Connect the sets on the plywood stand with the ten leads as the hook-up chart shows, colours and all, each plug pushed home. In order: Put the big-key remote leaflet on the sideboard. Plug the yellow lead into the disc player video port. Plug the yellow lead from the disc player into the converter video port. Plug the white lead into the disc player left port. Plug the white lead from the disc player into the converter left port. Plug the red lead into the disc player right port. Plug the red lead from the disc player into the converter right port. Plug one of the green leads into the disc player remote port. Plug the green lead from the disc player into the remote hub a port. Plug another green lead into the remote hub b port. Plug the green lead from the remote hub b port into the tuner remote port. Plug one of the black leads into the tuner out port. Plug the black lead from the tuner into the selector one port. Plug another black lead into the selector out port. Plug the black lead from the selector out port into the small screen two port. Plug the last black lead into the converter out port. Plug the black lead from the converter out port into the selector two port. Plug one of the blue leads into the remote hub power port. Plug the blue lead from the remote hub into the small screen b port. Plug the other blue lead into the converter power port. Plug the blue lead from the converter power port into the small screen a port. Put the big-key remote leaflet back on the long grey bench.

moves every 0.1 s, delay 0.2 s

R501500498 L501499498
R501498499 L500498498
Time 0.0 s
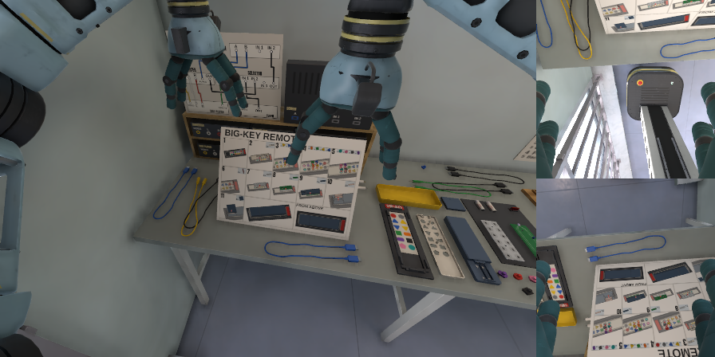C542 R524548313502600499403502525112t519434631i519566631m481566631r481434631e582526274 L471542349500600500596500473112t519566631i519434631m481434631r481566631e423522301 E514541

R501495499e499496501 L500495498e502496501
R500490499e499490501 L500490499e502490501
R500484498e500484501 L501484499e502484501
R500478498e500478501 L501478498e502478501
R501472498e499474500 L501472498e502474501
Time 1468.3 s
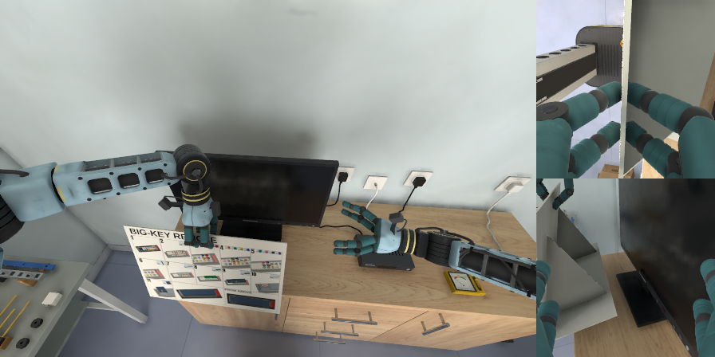C546 R550630331408517534535501594112t519434631i519566631m481567631r481434631e620571253 L460628318498596473511527596000t518505629i519492630m481491629r481504630e398561289 E506546

L500480500
L499482500
L499485500
hold
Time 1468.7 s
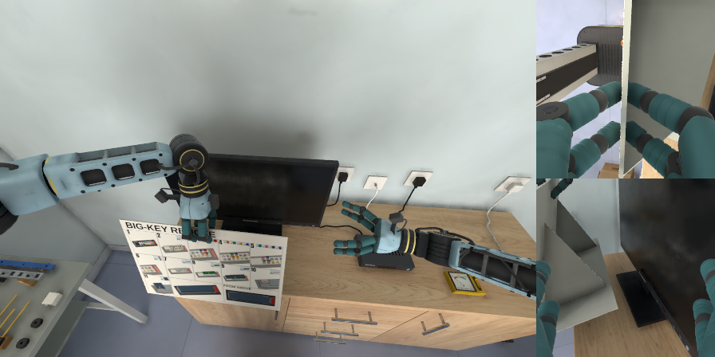C546 R550630331408517534535501594112t519434631i519566631m481567631r481434631e620571253 L460622319498596473511527596000t518505629i519492630m481491629r481504630e397557289 E506546

hold
Lm500526483
hold
hold
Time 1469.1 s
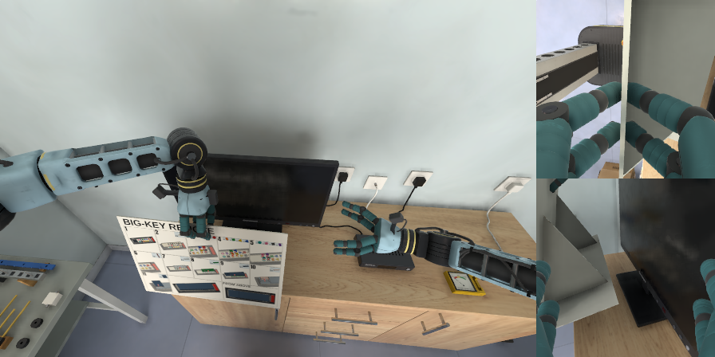C546 R550630331408517534535501594112t519434631i519566631m481567631r481434631e620571253 L460620319498596473511527596000t518505629i519492630m481491629r481504630e397557289 E506546

B498500500
B491500501
B481501501
B471502502
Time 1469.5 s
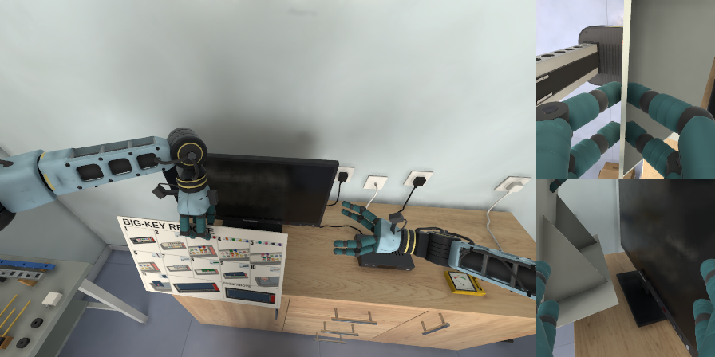C546 R550631330408517534535501594112t519434631i519566631m481567631r481434631e620571253 L460620319498596473511527596000t518505629i519492630m481491629r481504630e397557289 E506546

B462502503
B454502503
B447503503
B441503504
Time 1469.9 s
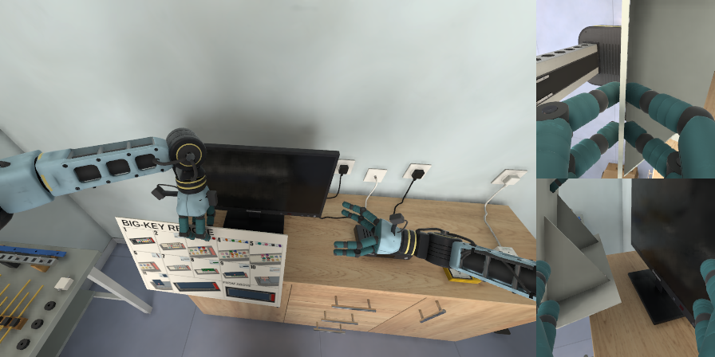C546 R550630329408517534535501594112t519434631i519566631m481567631r481434631e621571253 L460620318498596473511527596000t518505629i519492630m481491629r481504630e397556290 E506546

B437503505
B434503505
B433503504
B433503504
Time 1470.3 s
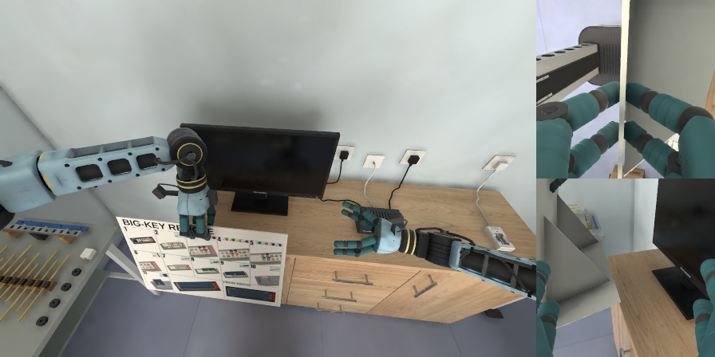C546 R550631330408517534535501594112t519434631i519566631m481567631r481434631e621571255 L460620318498596473511527596000t518505629i519492630m481491629r481504630e398557293 E506546

Lt500486492i500530480m500527482r500475484 B434503505
B437503505
L500499500 B442503504
B449503503
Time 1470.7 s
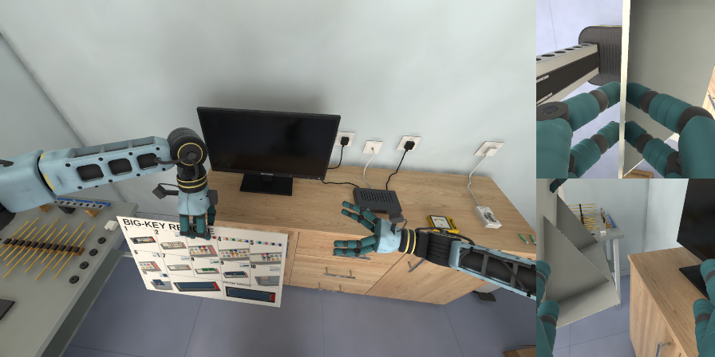C546 R550630331408517534535501594112t519434631i519566631m481567631r481434631e621571257 L460620319498596473511527596000t518505629i519492630m481491629r481504630e398557294 E506546

B456502503
B463501503
B472501502
B482501501
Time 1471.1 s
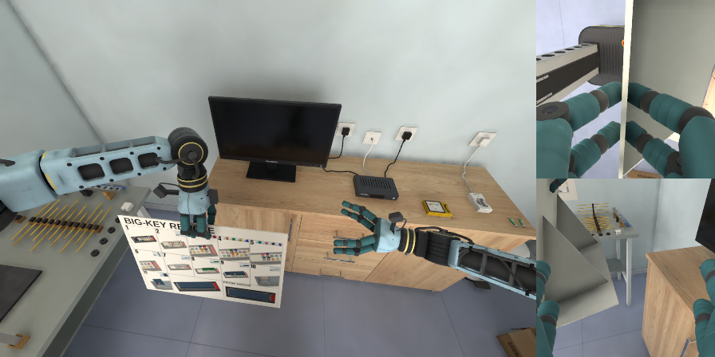C546 R550630332408517534535501594112t519434631i519566631m481567631r481434631e620572254 L461620320498596473511527596000t518505629i519492630m481491629r481504630e398557291 E506546

B492501500
B497502502
B496506508
B491511514
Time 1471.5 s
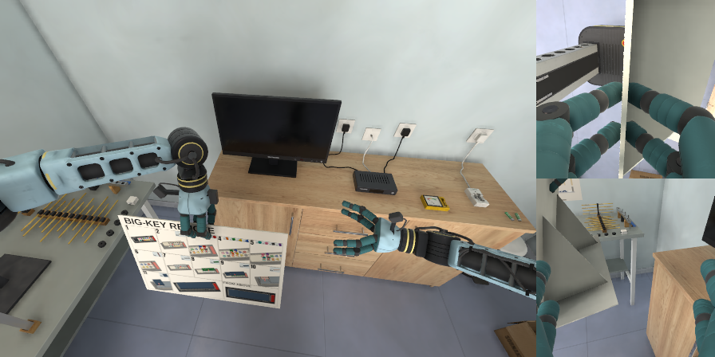C546 R550630332408517535535501594112t519434631i519566631m481567631r481434631e620572255 L460619320498596473511527596000t518505629i519492630m481491629r481504630e398557291 E506546

B486515521
B482520527
B478524533
B475528538
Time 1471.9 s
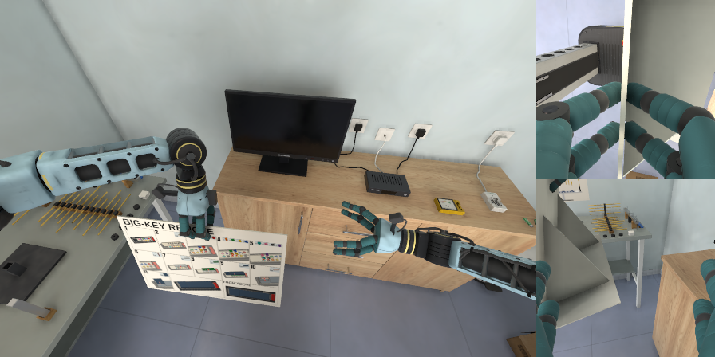C546 R549631330408516534535501594112t519434631i519566631m481567631r481434631e620571251 L460620318498596473510527596000t518505629i519492630m481491629r481504630e397556290 E506546

B471532544
B468536549
B464539553
B461541557
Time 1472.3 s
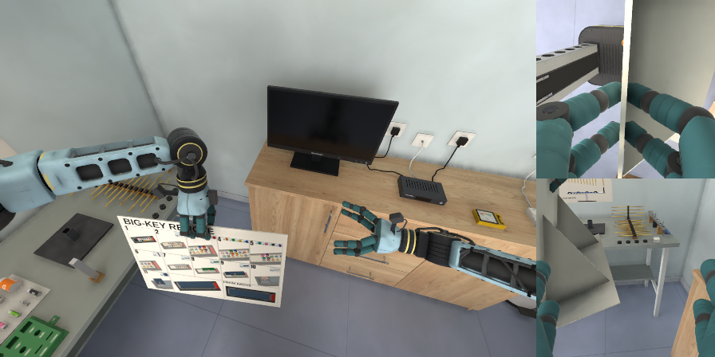C546 R550631330408517534535501594112t519434631i519566631m481567631r481434631e622571251 L460620319498596473511528596000t518505629i519493630m481491629r481504630e400557292 E506546

B458544562
B456546565
B454548568
B452550570
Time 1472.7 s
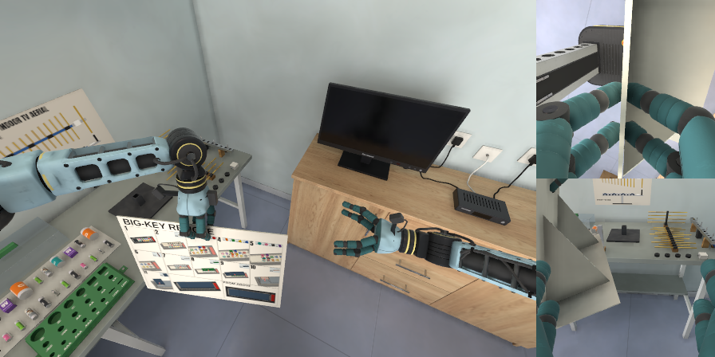C546 R550630330408517534535501594112t519434631i519566631m481567631r481434631e624571251 L460620318498596473511527596000t518505629i519493630m481491629r481504630e402556293 E506546

B451551571
B451552572
B450552574
L500498498500500501500 B450552574
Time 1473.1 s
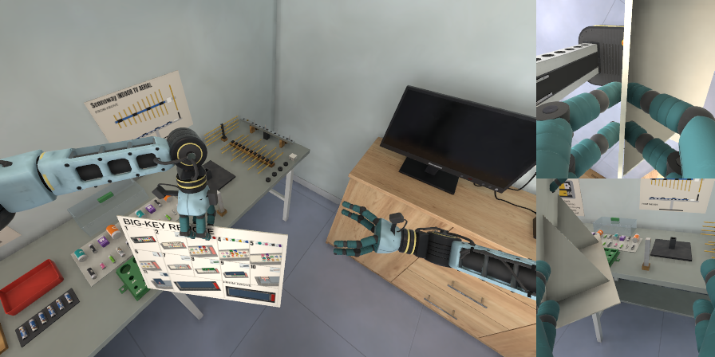C546 R550631330408517534535501594112t519434631i519566631m481567631r481434631e625571251 L460620318498596473511527596000t518505629i519493630m481491629r481504630e403556293 E506546

B450551572
B451550571
B453549570
B455548567
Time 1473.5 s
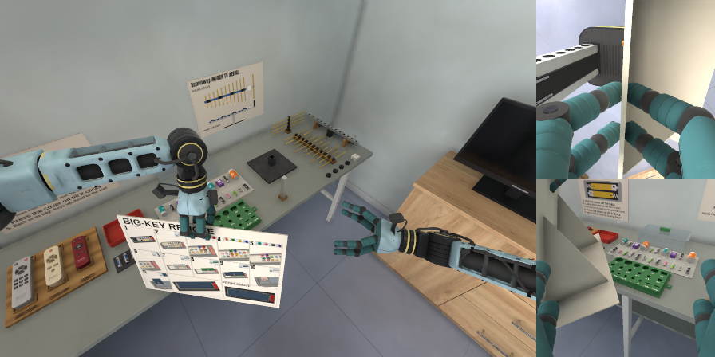C546 R550630330408517534535501594112t519434631i519566631m481567631r481434631e621571252 L460620318497596473510528596000t518505629i519493630m481491629r481504630e398556289 E506546

B456547564
B458544561
B461541557
B465538553
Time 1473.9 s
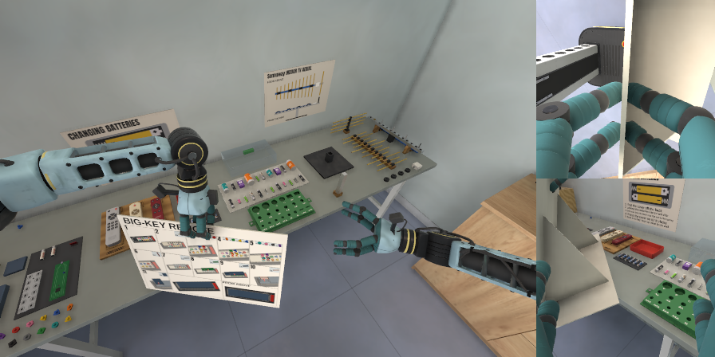C546 R550630330408517534535501594112t519434631i519566631m481567631r481434631e624571251 L460620319497596473510528596000t518505629i519493630m481491629r481504630e403556294 E506546

B468535548
B471531543
B475528538
B479524532
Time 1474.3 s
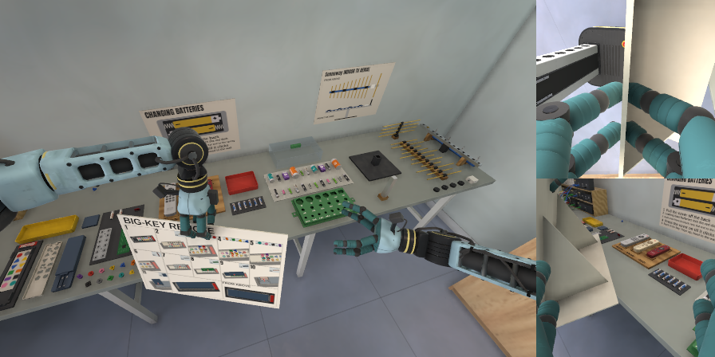C546 R550630331408517534535501594112t519434631i519566631m481567631r481434631e623571253 L461620319497596473510527596000t518505629i519493630m481491629r481504630e402557293 E506546

B483519526
Lt500486493m500527481r500475485 B487514520
B491510514
B496506507
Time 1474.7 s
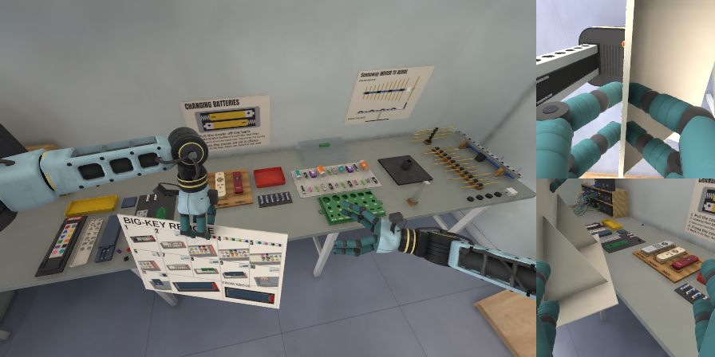C546 R550630331408517534535501594112t519434631i519566631m481567631r481434631e621571254 L461620319497596473510527596000t518505629i519493630m481491629r481504630e399557290 E506546

hold
B501504500
B501508501
B501513502
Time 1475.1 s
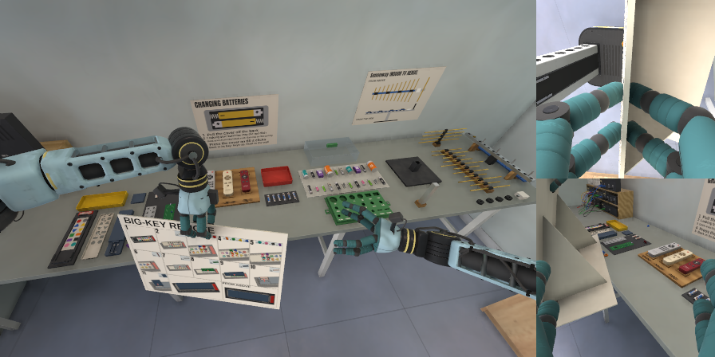C546 R550631331408517534535501594112t519434631i519566631m481567631r481434631e620571253 L460620319497596473510528596000t518506630i519493630m481491629r481504631e398557290 E506546

B501518503
B502523503
B503527504
B503532505
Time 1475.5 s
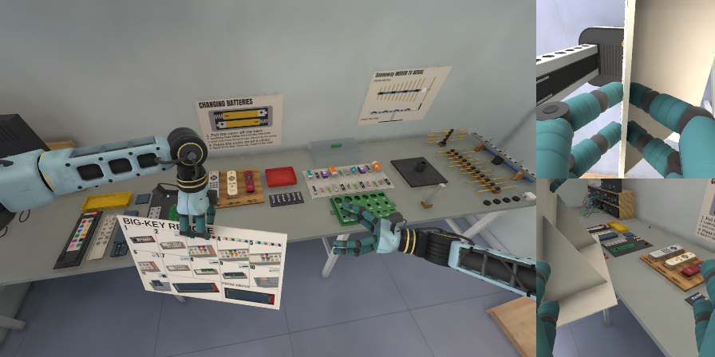C546 R549631331408516534535501594112t519434631i519566631m481567631r481434631e620571253 L460619319497596473510527596000t518506630i519493630m481491629r481504631e398557290 E506546

B503536505
B503539505
B504542506
B504546507
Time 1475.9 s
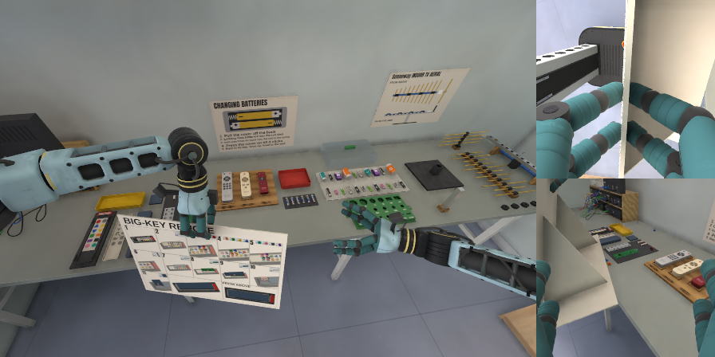C546 R550631331408517534535501594112t519434631i519566631m481567631r481434631e621571252 L460620319497596473510528596000t518506630i519493630m481491629r481504631e399557289 E506546

B504550508
B505553508
B505556508
B505559509
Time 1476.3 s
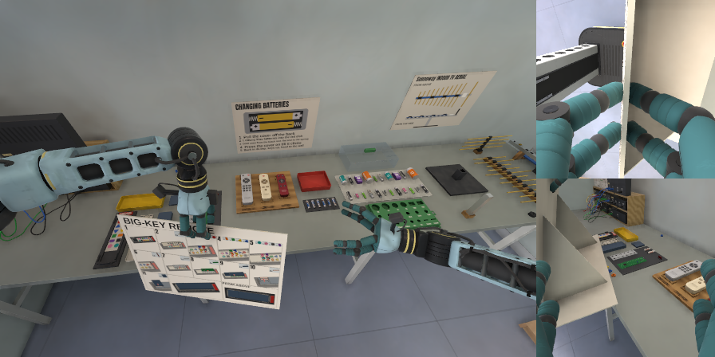C546 R550631331408517534535501594112t519434631i519566631m481567631r481434631e619571253 L460619319497596473510527596000t518506630i519493630m481491629r481504631e397557290 E506546

B505561509
B506562509
B506564509
B506566510
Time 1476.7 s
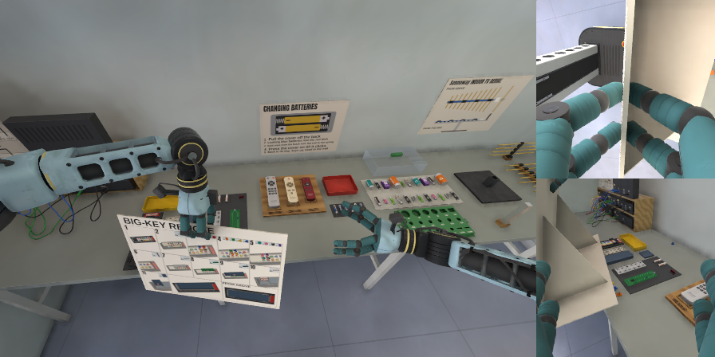C546 R550631331408517534535501594112t519434631i519566631m481567631r481434631e623571252 L460620319497596473510528596000t518506630i519493630m481491629r481504631e401557289 E506546

B506568510
B506568510
B506568510
B506569510
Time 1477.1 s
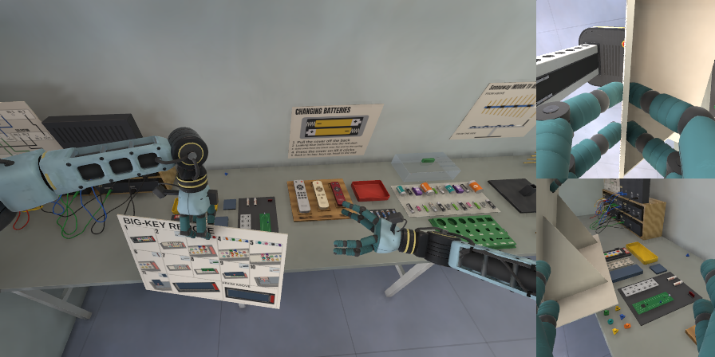C546 R550631331408517534535501594112t519434631i519566631m481567631r481434631e623571252 L460620319497596473510528596000t518506630i519493630m481491629r481504631e401557289 E506546

B505569510
B505568510
B506567510
B506567510
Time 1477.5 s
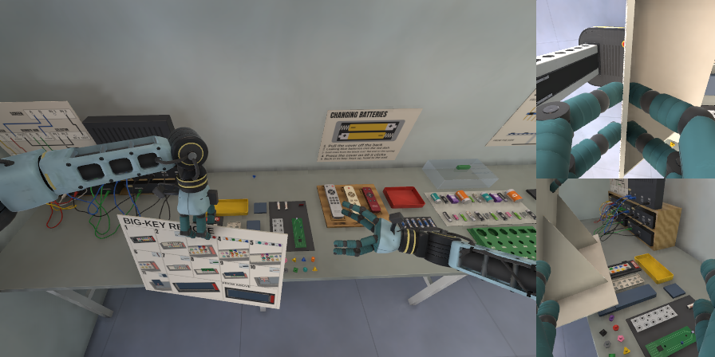C546 R550630331408517534535501594112t519434631i519566631m481567631r481434631e620571253 L460620319497596473510528596000t518506630i519493630m481491629r481504631e397557289 E506546

B506565510
B506563509
B505562509
B505560509
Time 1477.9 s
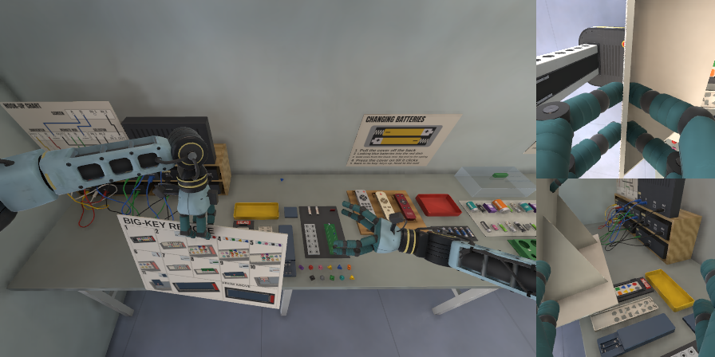C546 R550630331408517534535501594112t519434631i519566631m481567631r481434631e624571252 L460620319497596473510528596000t518506630i519493630m481491629r481504631e401557289 E506546

B505557508
B505554508
B504551507
B504547507
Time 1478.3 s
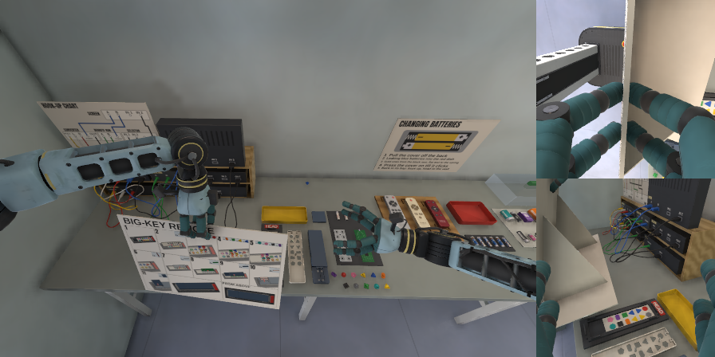C546 R550630331408517534535501594112t519434631i519566631m481567631r481434631e624571252 L460620319497596473510527596000t518506630i519493630m481491629r481504631e401557289 E506546

B504544507
B504541506
B503537505
B503532505
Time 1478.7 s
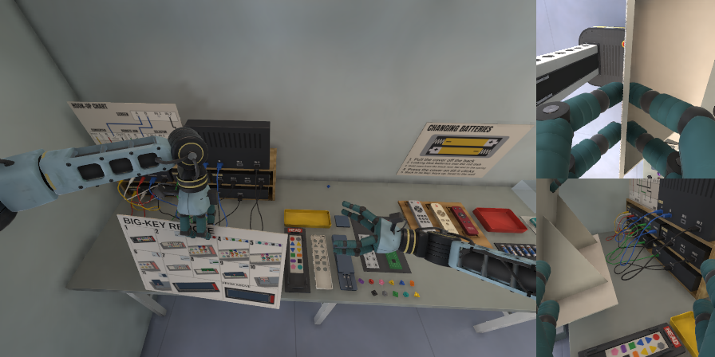C546 R550630331408517534535501594112t519434631i519566631m481567631r481434631e620571253 L460620319497596473510528596000t518506630i519493630m481491629r481504631e398557290 E506546

B503528504
B502524503
B502520503
B502515503
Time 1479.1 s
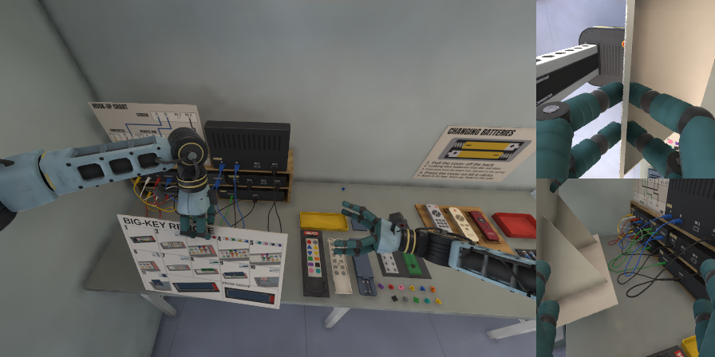C546 R550630331408517534535501594112t519434631i519566631m481567631r481434631e622571252 L460620319497596473510528596000t518506630i519493630m481491629r481504631e400557289 E506546

B501511502
B500506501
hold
hold
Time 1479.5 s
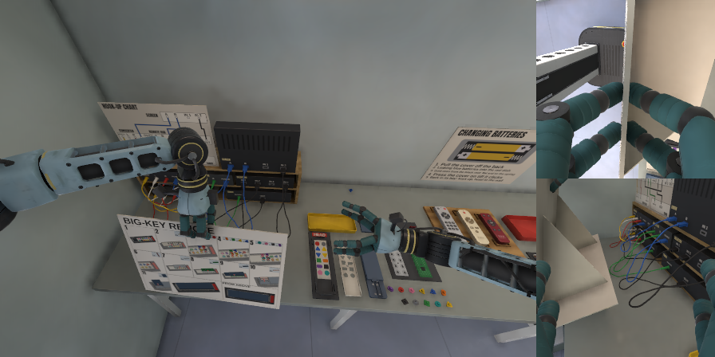C546 R550630331408517534535501594112t519434631i519566631m481567631r481434631e621571252 L460620319497596473510528596000t518506630i519493630m481491629r481504631e398557289 E506546

hold
hold
hold
hold
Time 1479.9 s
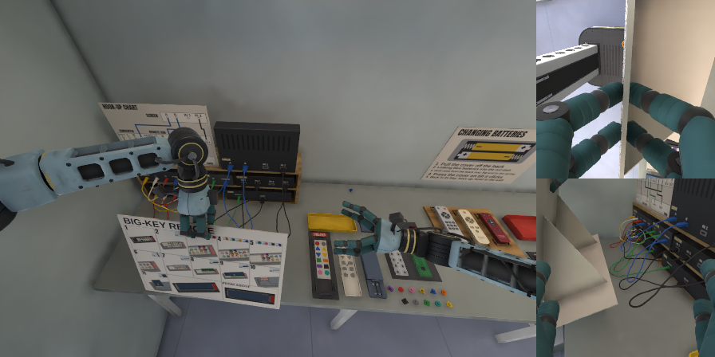C546 R550631331408517534535501594112t519434631i519566631m481567631r481434631e620571253 L460619319497596473510528596000t518506630i519493630m481491629r481504631e397557290 E506546

hold
hold
hold
E501503
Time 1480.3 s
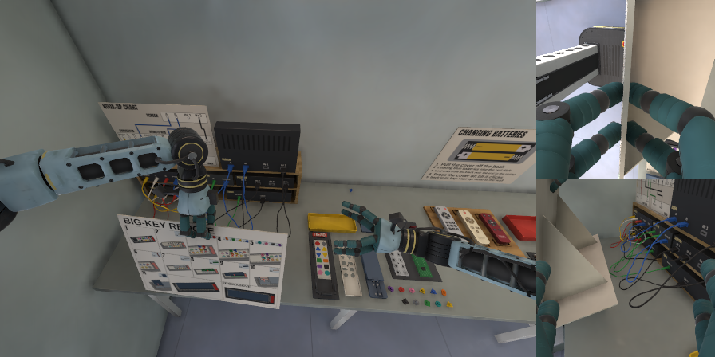C546 R550630331408517534535501594112t519434631i519566631m481567631r481434631e620571253 L460620319497596473510528596000t518506630i519493630m481491629r481504631e398557290 E506546

E507514
E512524
E512524
hold
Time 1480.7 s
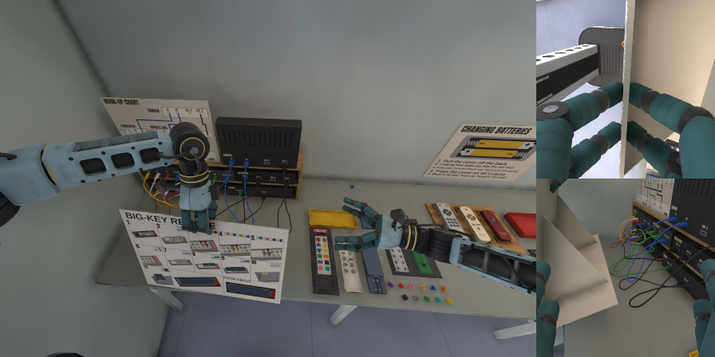C548 R551630330408517536536501593112t519434631i519566631m481567631r481434631e620571252 L462619320497596473512528595000t518506630i519493630m481491629r481504631e398556292 E507548

hold
hold
hold
hold
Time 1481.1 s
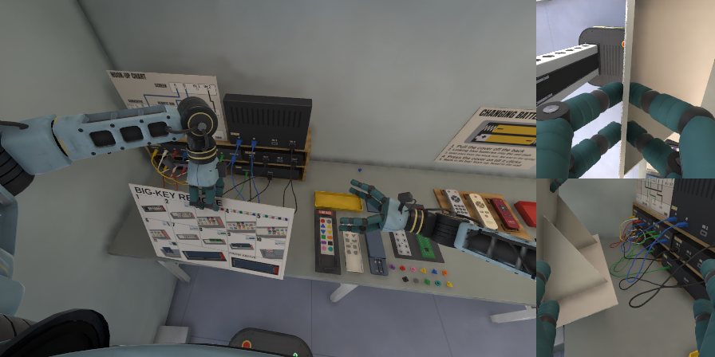C552 R555628329409517539540501592112t519434631i519566631m481567631r481434631e621569248 L465617322496596473515528595000t518506630i519493630m481491629r481504631e401554296 E509552

hold
hold
R499502499 L500501499
R499508499e499510502 L500508499e501509501
R500518499e499519502 L499517499e501518501
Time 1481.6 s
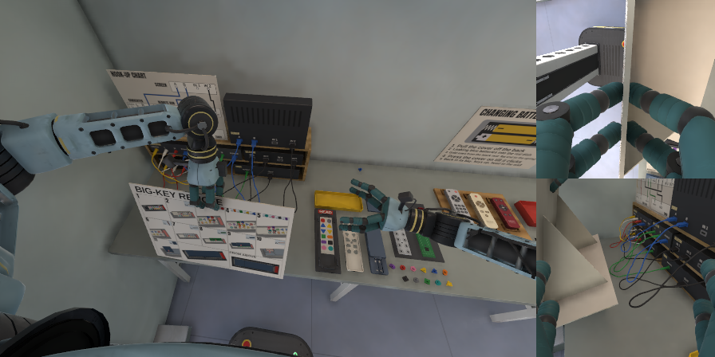C552 R555628329409517539540501592112t519434631i519566631m481567631r481434631e621569248 L465617322496596473515528595000t518506630i519493630m481491629r481504631e401554296 E509552

R500527499e499527502 L499527499e501526501
R500533499e498532503 L499532499e501531501
R499533499e498533503 L500533499e501532501
R499532498e499532502 L500531498e501531501
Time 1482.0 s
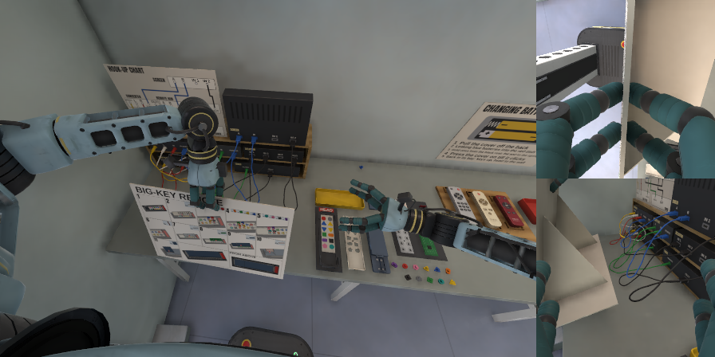C552 R555629330409517539540501592112t519434631i519566631m481567631r481434631e621570249 L465618322496596473515528595000t518506630i519493630m481491629r481504631e401555296 E509552

R500528498e500530500 L500527498e501530501
R500521498e501526499 L499520498e500526500
R500512499 L499512499
hold
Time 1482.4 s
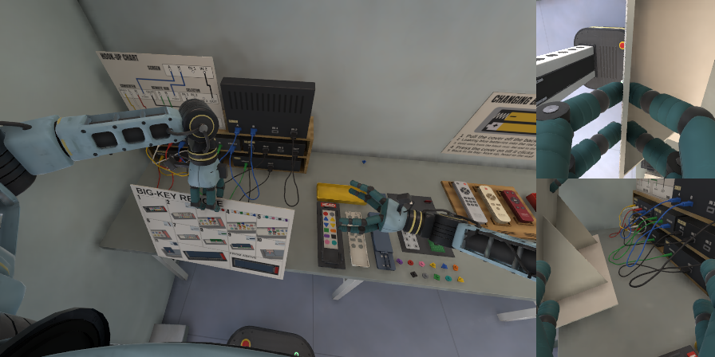C552 R555630329409517539540501592112t519434631i519566631m481567631r481434631e621569249 L465619322496596473515528595000t518506630i519493630m481491629r481504631e401554296 E509552

L500501499
hold
hold
B501500501
B509500506
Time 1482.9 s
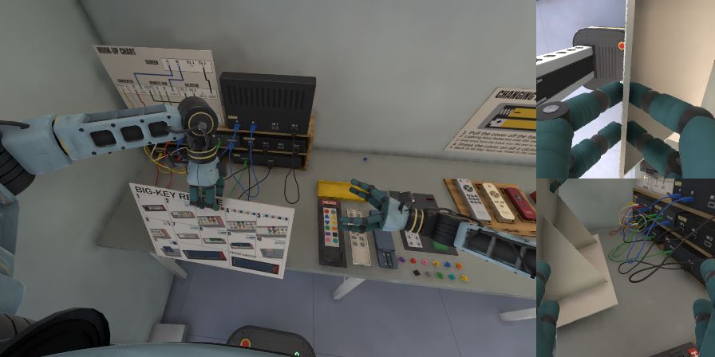C552 R555629330409517539540501592112t519434631i519566631m481567631r481434631e621569248 L465618322496596473515528595000t518506630i519493630m481491629r481504631e401555296 E509552

B520500513
B527500518
B527501518
B520501512
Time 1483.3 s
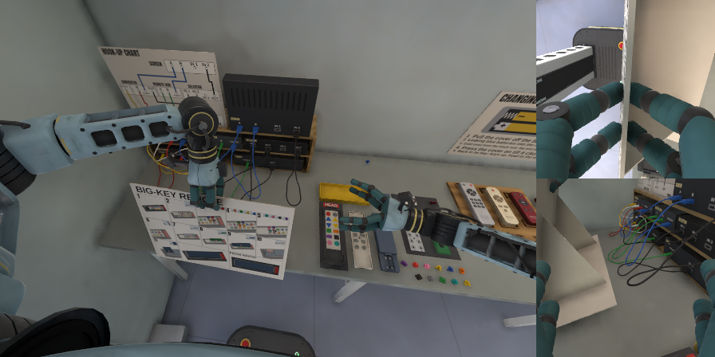C551 R555628331409516539540500592112t519434631i519566631m481567631r481434631e621570251 L465617323496596473515527595000t518506630i519493630m481491629r481504631e401555299 E509552

Lt501486493i499528481m499526482r499474484
hold
hold
hold
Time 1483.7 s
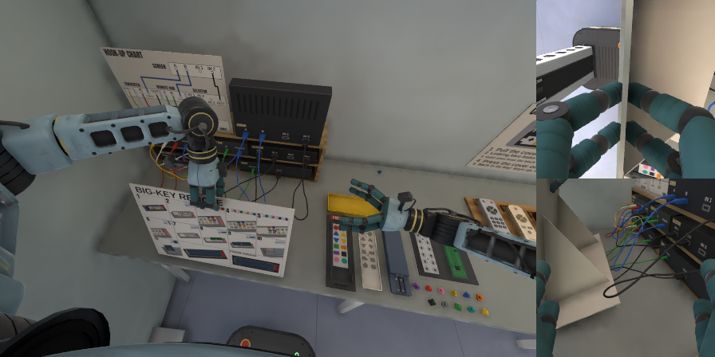C552 R555629328409517539540502592112t519434631i519566631m481567631r481434631e621569244 L465618321496596472515528595000t519506630i519493630m481491629r481504631e400554292 E509552

hold
hold
hold
hold
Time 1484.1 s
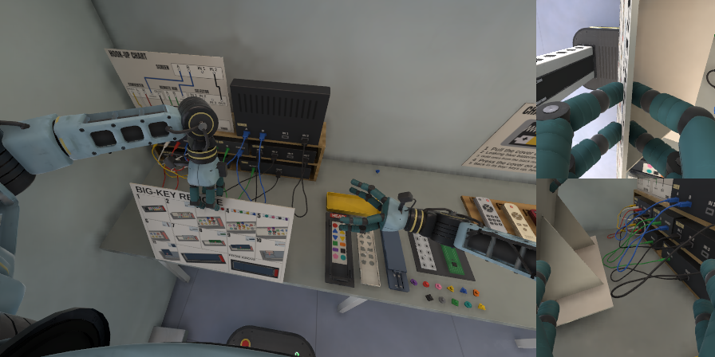C551 R555628330409517539540501592112t519434631i519566631m481567631r481434631e621570250 L465618323496596473515527595000t519506630i519493630m481492629r481504631e401555298 E509552

hold
L500499497
L500501500500501500500
L500503502
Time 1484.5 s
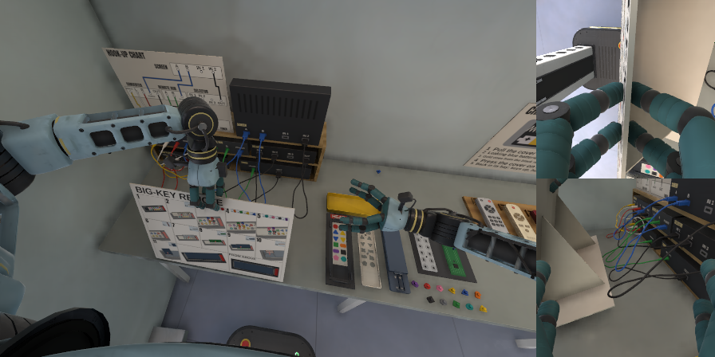C552 R555628329409517539540501592112t519434631i519566631m481567631r481434631e621569249 L465618322496596473515527595000t519506630i519493630m481492629r481504631e401555296 E509552

L500504502500502500500
L500505501500502499500
L500505501500502499500
L501504502
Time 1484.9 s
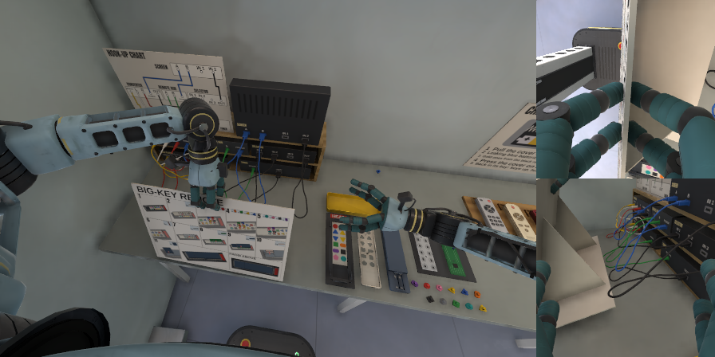C552 R555629330409517539540501592112t519434631i519566631m481567631r481434631e621570248 L465619322495596473516528595000t519506630i519493630m481492629r481504631e401555296 E509552

L501503503500501500500
L501503505500501500500
L501503505
L501503505
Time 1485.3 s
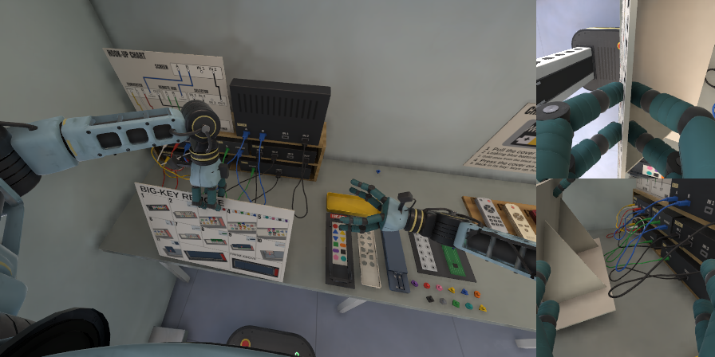C552 R555629330409517539540501592112t519434631i519566631m481567631r481434631e621570249 L465620324496596473518527594000t519506630i519493630m481492629r481504631e402556297 E509552

L501502505
L500502506
L500503506
L500503507
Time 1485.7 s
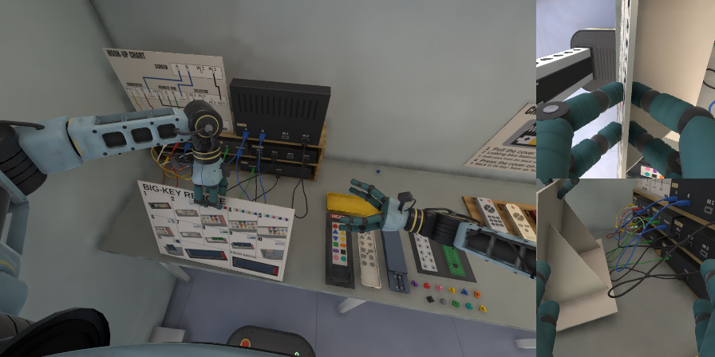C552 R555629330409517539540501592112t519434631i519566631m481567631r481434631e621570248 L466622326495596473518528594000t519506630i519493630m481492629r481504631e403556298 E509552

L500503507
L500503507
L500503506
R499499499 L500502506
